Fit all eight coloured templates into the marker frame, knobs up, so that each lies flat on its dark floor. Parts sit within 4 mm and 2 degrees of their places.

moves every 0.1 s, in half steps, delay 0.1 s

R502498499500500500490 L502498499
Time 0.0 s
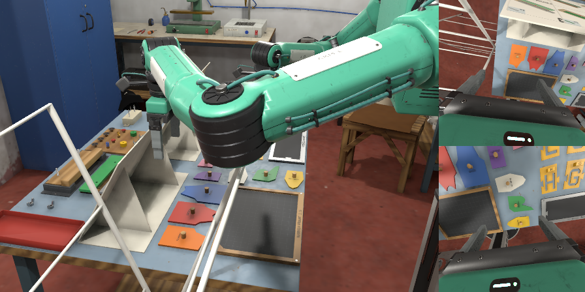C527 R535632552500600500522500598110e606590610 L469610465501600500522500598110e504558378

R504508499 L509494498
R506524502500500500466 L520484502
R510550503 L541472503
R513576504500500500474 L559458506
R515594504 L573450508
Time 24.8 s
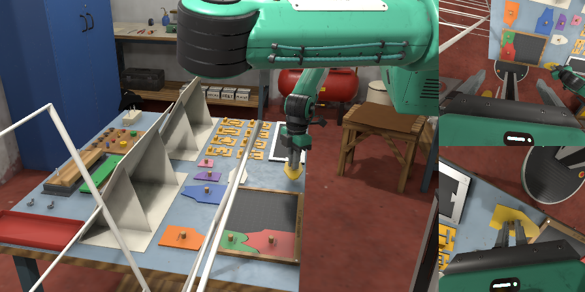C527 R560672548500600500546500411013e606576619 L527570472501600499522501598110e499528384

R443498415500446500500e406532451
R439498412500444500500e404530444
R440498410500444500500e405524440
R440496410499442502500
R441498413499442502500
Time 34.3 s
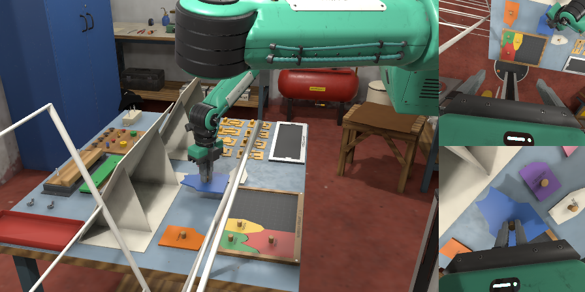C527 R488672529500600501570500572014e549572584 L527570472501600499522500598110e499528384

R515498490
R531498478
R554498463
R572498450
R585498441
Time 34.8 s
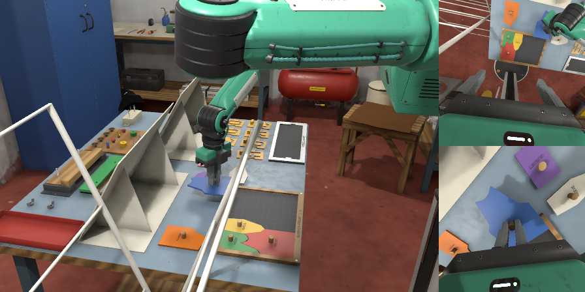C527 R497672523500600501570500572014e550572585 L527570472501600499522500598110e499528384

R589498436
R589498436
R589498436e498516485
R586498437
R586500439
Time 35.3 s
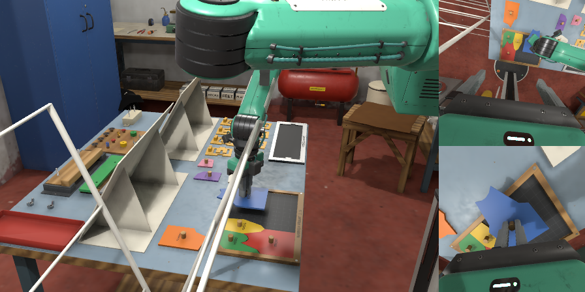C527 R520672506500600501570500572014e551576584 L527570472501600499522500598110e499528384

R581508442
R570518451
R547524467
R526528482498500499500
R510518493
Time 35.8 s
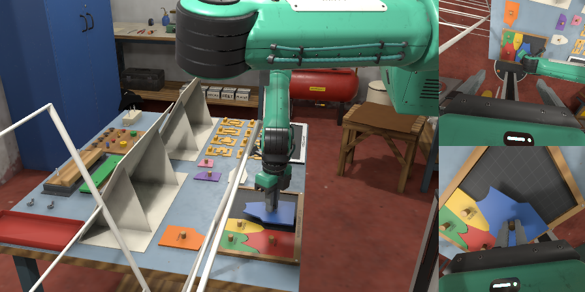C527 R537676493500600501569499572014e552584577 L527570471501600499522500598110e499528384

hold
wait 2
R502500501
R502504501
R502506501
R502506501
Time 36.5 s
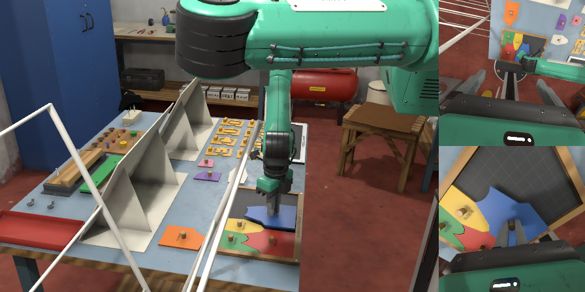C527 R537679493500600500570500572014e553586576 L527570471501600499522500598110e499528384

R502506501
R502506501
R502504499
R504502495
R504502493
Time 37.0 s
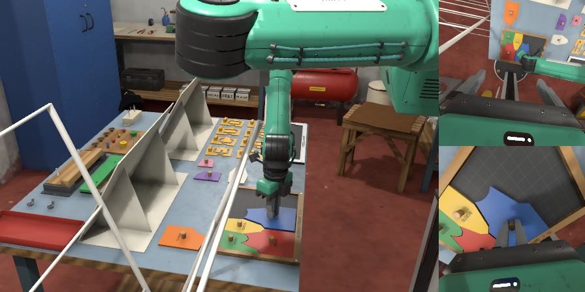C527 R537681493500600500569500572014e553587576 L527570472501600499522500598110e499528384

R504500495
hold
hold
hold
R502500501500500500522
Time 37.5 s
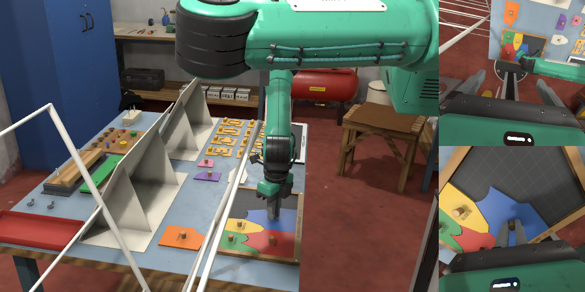C527 R538681492500600500569500572014e553588575 L527570472501600499522500598110e499528384

hold
hold
R502498499
hold
hold
R502498501
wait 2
R502482501
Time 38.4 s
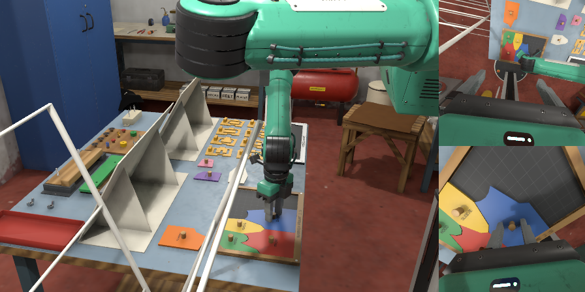C527 R538681492500600500569500572036e553588575 L527570472501600499522500598110e499528384

R499466504
R490456522
R478454542
R466466561
R457484577
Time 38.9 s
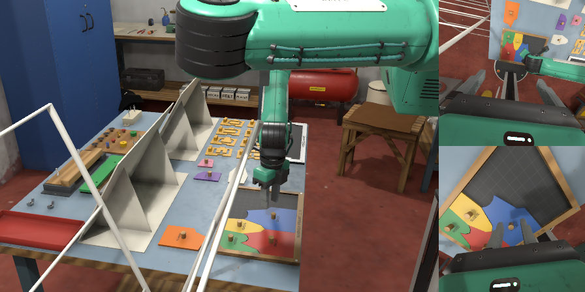C527 R534672498500600500569500572036e552582580 L527570471501600499522500598110e499528384

R451496586
R448498589502502501500
R450500588
R448498589
R447498591
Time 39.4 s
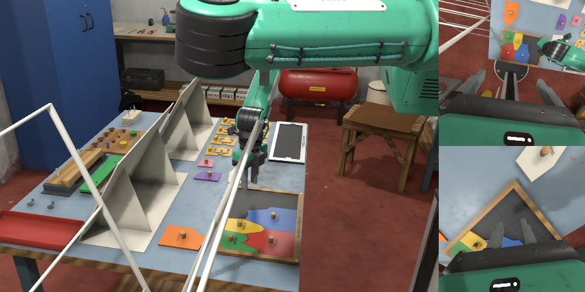C527 R520671522500600501570499571036e557573593 L527570472501600499522500598110e499528384

R447498591
R447498591
R448500589499502502500
R448500589
R448498589
